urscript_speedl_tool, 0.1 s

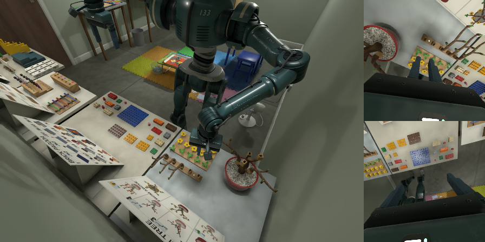R -331 324 741, 0 100 0, -83 0 56, 110. L 88 584 330, 0 100 0, -96 0 29, 20. Base. Camera 779, 0 76 65, 100 -1 0

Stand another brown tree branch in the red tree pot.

speedl(in_tool([0.000, 0.000, 0.000, 0.00, 0.00, 0.00]), a=5) # right
rq_move(0) # right
speedl(in_tool([0.028, 0.203, 0.168, -0.04, 0.00, 0.65]), a=5) # left
rq_move(208) # left
set_base([0.000, 0.000, 0.00])
